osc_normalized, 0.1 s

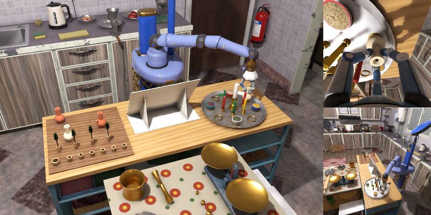R 543 474 88, 7 5 -100, 57 82 8, 18, tips 0 -19 147, 15 8 147, -14 7 147. Base. Camera 1941 -615 1176, -76 26 -59, 33 95 0

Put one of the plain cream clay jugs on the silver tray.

[0.000, 0.001, -0.003, 0.000, 0.000, 0.000, 0.95, 0.000, -0.028, 0.015, 0.026, 0.022, 0.019, -0.027, 0.020, 0.015, 0.000, 0.000, 0.000]
